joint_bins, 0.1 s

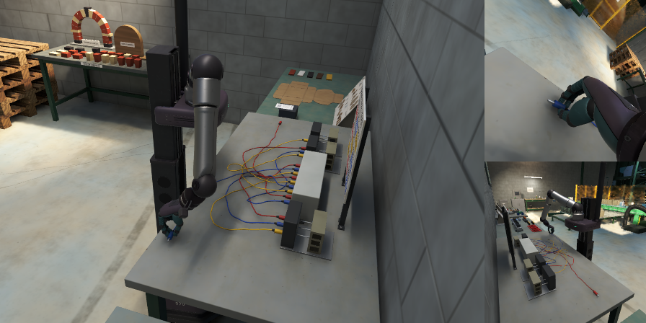R joints 74 70 -3 79 141 -54 -38, 67 -496 35, 0 0 -100, -99 13 0, 8, tips 15 34 124, 24 58 126, 6 56 125, -9 40 60, -21 39 54. Torso joints 865. Base. Camera 379 -1368 855, -9 86 -51, 99 13 5

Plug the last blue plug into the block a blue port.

123 118 128 143 125 132 132 0 128 128 128 128 128 128 128 128 128 128 128 128 128 128 128 128 128 128 128
